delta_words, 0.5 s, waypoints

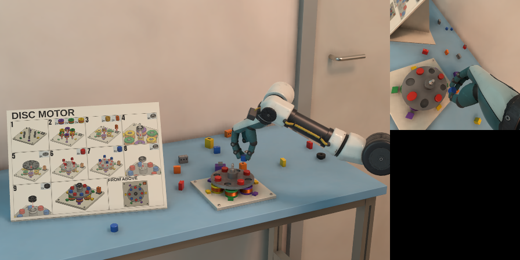R 142 686 1628, 0 100 0, -75 0 66, 12, tips 15 33 124, 24 60 125, 6 61 125, -10 43 56, -22 41 51. Base. Camera 781, 0 35 94, 100 1 0

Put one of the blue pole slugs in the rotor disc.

R left 18 down 25 near 6 tipaway 0 close 12t501511497i499494498m500495498r500500500l501499500 B500500500
